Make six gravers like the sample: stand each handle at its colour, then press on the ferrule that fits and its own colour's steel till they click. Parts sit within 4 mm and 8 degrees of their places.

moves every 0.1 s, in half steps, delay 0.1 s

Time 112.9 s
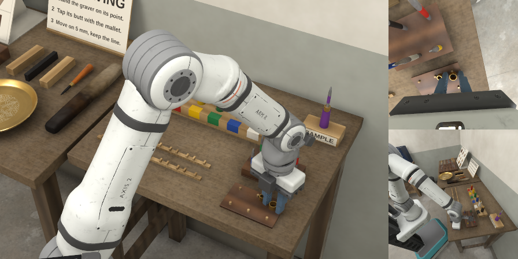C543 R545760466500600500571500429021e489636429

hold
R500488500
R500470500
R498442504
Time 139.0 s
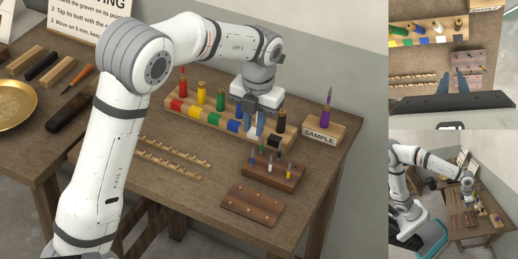C543 R537733497500600500587500450019e479634435

R582508430
R571514439
R549524459
R524528479
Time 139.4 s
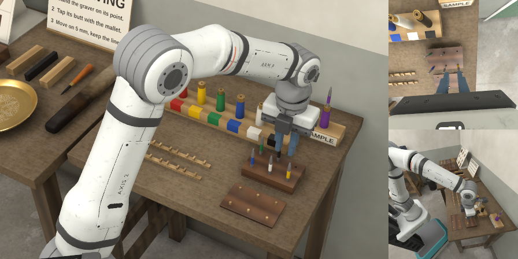C543 R553735483500600500587500450019e486636431

R508522494
hold
hold
hold
R500512500
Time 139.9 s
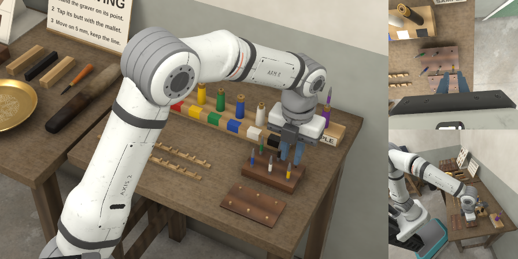C543 R555739482500600500587500450019e488637431

R500526500
R500540500
R500546500
R500546500
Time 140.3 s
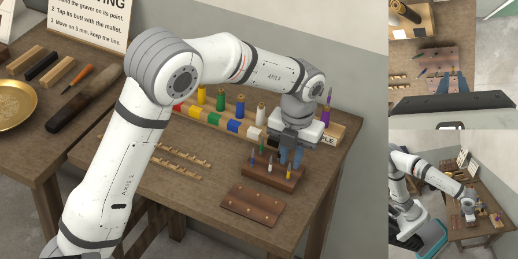C543 R555744482500600500587500450019e491639433

R500538500
R500526500
R500514500
hold
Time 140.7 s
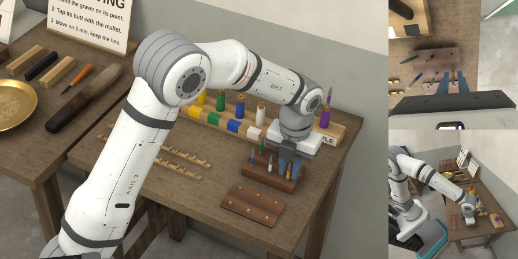C543 R555751482500600500587500450019e493640435

hold
R500500500500500500481
hold
hold
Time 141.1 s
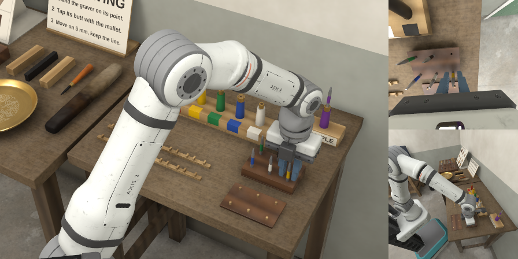C543 R555752482500600500587500450016e493640435

hold
R500496500
R500482500
R498462501
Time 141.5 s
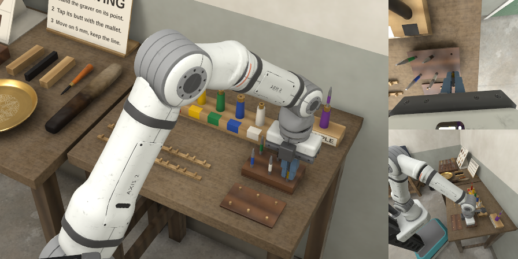C543 R555752482500600500587500450006e493640435

R495432504
R491410512
R475408533
R456422555
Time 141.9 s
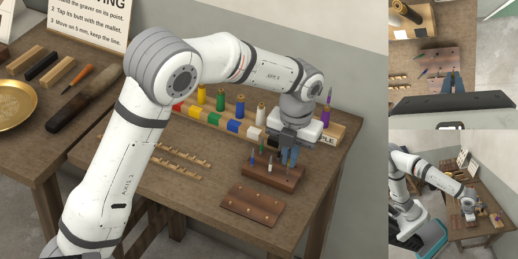C543 R554739483500600500587500450006e488637432

R440448575
R430472586
R427486591
R425490592
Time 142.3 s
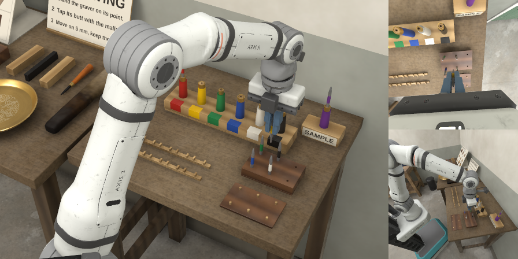C543 R541727499501600500586499450006e480635436

R426490594
R426492594
R426492594
R426492594
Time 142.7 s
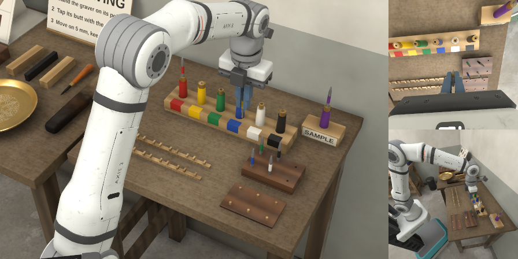C543 R528726515500600499586499450006e477637442

R425492592
R428492593
R435496592
R448504589
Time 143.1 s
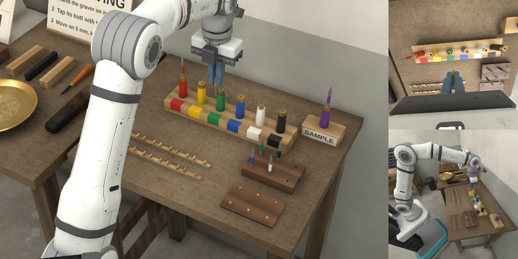C543 R511724537500600500586499450006e473643456

R472514571
R492516547
R503510523
R502504509
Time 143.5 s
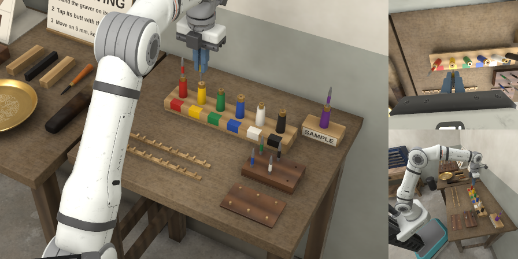C543 R506726549500600500586500450006e473649463

hold
hold
hold
R500500500
R503504500
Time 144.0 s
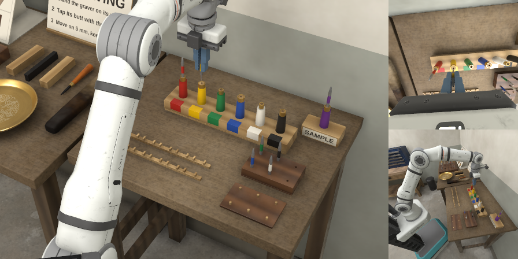C543 R506727550500600500586500450006e473649464

R503508500
R502510499
R500510500
R500512500
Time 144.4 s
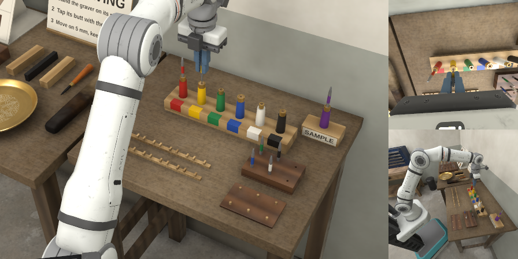C543 R506729550500600500586500450006e474650465

R500512500
R499512498
R499512498
R500512500
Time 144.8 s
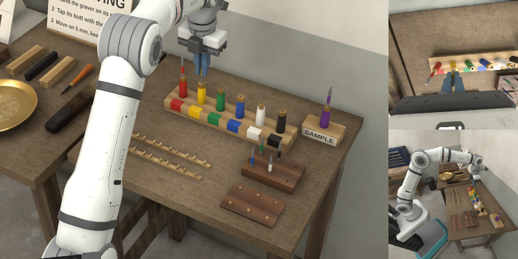C543 R506731550500600500586500450006e474650465

R500512500
R500512500
R500512500
R500512500
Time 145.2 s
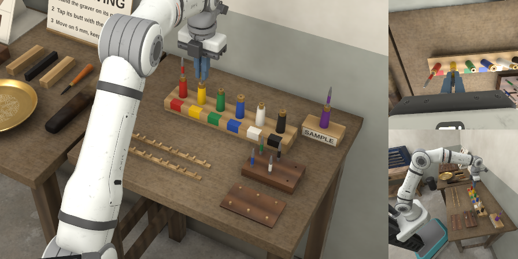C543 R506734550500600500586500450006e474651466

R500512500
R500512500
hold
R500510500
R500504500
R500500500
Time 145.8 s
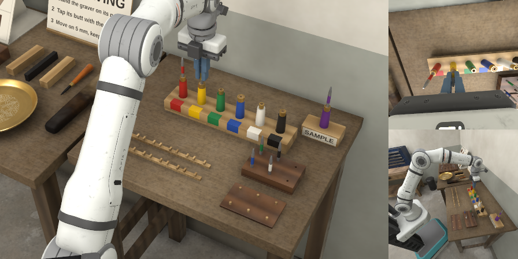C543 R506734550500600500586500450006e474651466

hold
hold
R500500500500500500514
R500500500500500500513
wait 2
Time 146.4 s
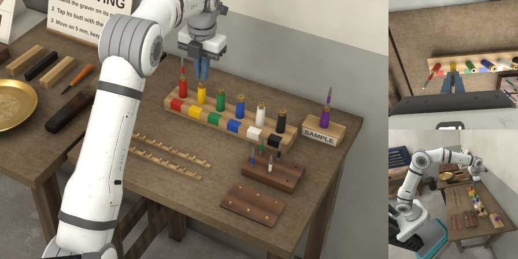C543 R506734550500600500586500450009e474651466

hold
hold
R499498496
R492494483
R481488466
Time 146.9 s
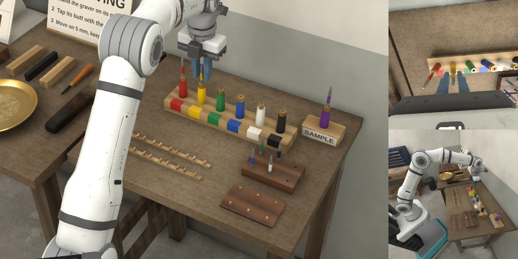C543 R506734549500600500586500450019e474650465

R467480442
R461474421
R477474406
R503480404
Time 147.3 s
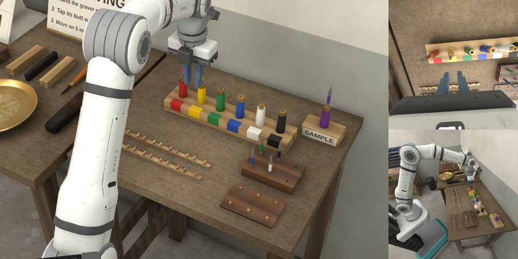C543 R499729535500600501587500450019e468639452

R543492413
R576504425
R597512439
R604514444
